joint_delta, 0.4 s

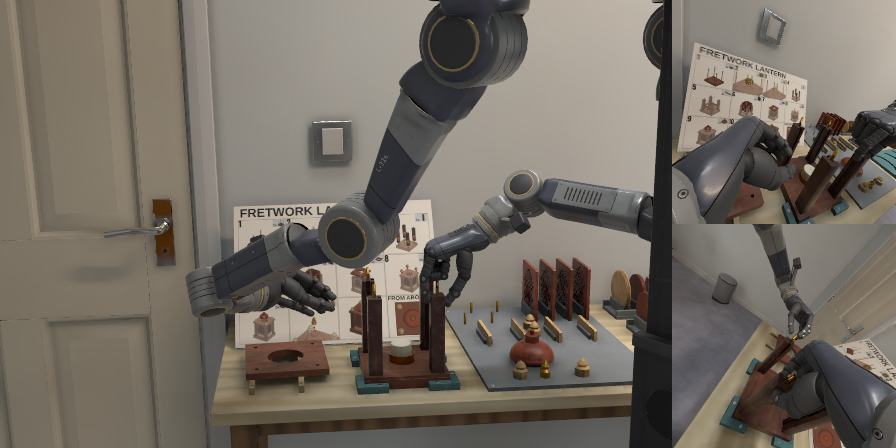R joints -10 -5 -7 99 36 -59 -50, 389 10 151, 10 20 -98, 52 83 22, 9, tips 15 30 124, 15 63 125, 6 45 63, -10 43 56, -22 42 51. L joints 21 39 11 23 62 -94 -60, 502 167 146, -36 -79 -49, -83 51 -22, 11, tips 15 -34 124, 21 -60 126, 4 -60 125, -12 -60 122, -28 -62 109. Torso joints 771. Base. Camera -662 887 581, 82 -53 -21, -54 -84 -3

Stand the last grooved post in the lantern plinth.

R500499500499501502498505t500496500i500504500m500500500r500500500l501499500 L500500500500500500500499t500500500i500500500m500500500r500500500l500500500 B500500500
